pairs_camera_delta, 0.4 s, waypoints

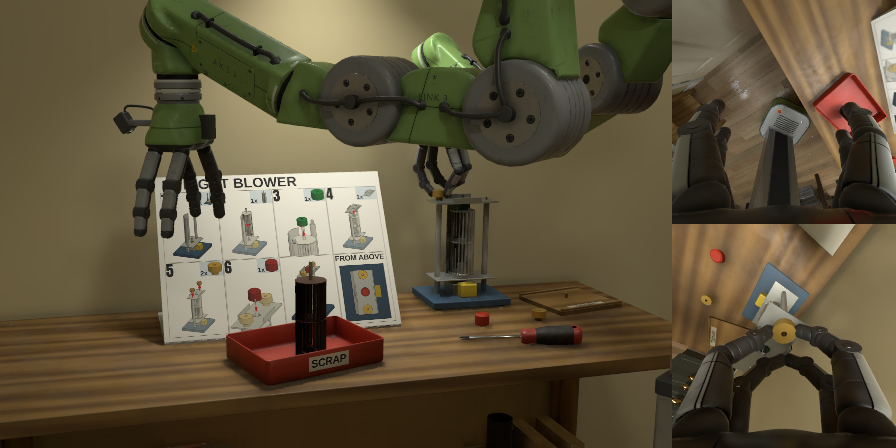R 213 -71 1633, 9 95 29, -76 -12 64, 19, tips 18 -17 147, 18 18 147, -18 6 142, -18 -4 142. L -202 -9 1089, 0 98 18, 30 -17 94, 126, tips 18 74 147, 18 -74 147, -18 -74 147, -18 74 147. Base. Camera 1298, 0 -98 -18

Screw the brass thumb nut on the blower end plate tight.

R: position x=+5 y=+2 z=-12 rotation rx=-0.1 ry=+49.9 rz=+9.0 grip=-15 thumb thumb_x=+0 thumb_y=+29 thumb_z=-15 index index_x=+0 index_y=-40 index_z=-23 middle middle_x=+0 middle_y=-26 middle_z=-17 ring ring_x=+0 ring_y=+26 ring_z=-17 | L: position x=+0 y=+0 z=+0 | base forward=+0 left=+0 turn_left=+0.0
